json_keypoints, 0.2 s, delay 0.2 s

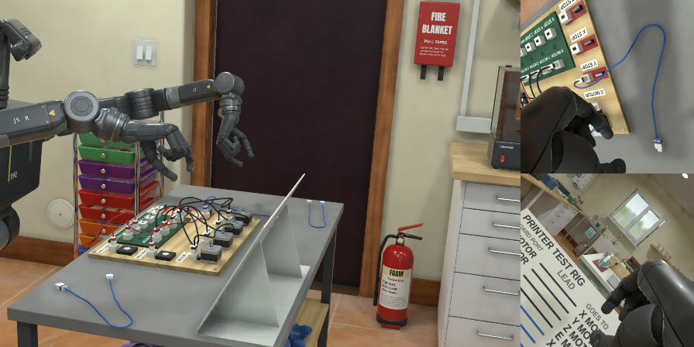R 596 -354 1150, 55 0 -84, 81 25 53, 10, tips 15 29 124, 15 65 125, 6 43 74, -10 40 66, -21 39 59. L 639 310 1029, 70 -14 -70, 68 44 59, 14, tips 15 -27 125, 15 -67 126, 7 -43 74, -10 -40 66, -21 -39 59. Base. Camera 891 -1671 1498, -10 96 -25, 99 12 5
{"right": {"points": [530.5, -354.1, 1250.7, 583.8, -357.9, 1142.1, 608.4, -350.2, 1158.2], "thumb": [15.0, 28.9, 124.0], "index": [14.9, 65.4, 125.2], "middle": [6.4, 43.1, 73.9], "ring": [-10.0, 39.8, 66.2], "little": [-21.5, 39.1, 59.4]}, "left": {"points": [554.8, 326.3, 1112.5, 650.3, 317.0, 1038.5, 627.5, 302.1, 1018.6], "thumb": [15.2, -26.5, 124.5], "index": [15.4, -67.0, 125.6], "middle": [6.6, -43.4, 73.9], "ring": [-9.9, -40.4, 65.6], "little": [-21.4, -39.3, 59.2]}, "base": [0.0, 0.0, 0.000]}

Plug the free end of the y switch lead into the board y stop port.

{"right": {"points": [530.5, -353.6, 1250.8, 583.8, -357.5, 1142.3, 608.4, -349.8, 1158.4], "thumb": [14.9, 29.0, 124.0], "index": [15.0, 65.8, 125.2], "middle": [6.3, 43.3, 74.2], "ring": [-10.0, 39.9, 66.0], "little": [-21.2, 39.1, 59.5]}, "left": {"points": [556.6, 326.2, 1090.9, 653.9, 322.4, 1019.0, 640.3, 292.9, 1009.9], "thumb": [15.2, -26.1, 124.5], "index": [14.8, -67.3, 125.5], "middle": [5.7, -43.5, 73.2], "little": [-21.2, -39.3, 58.8]}}
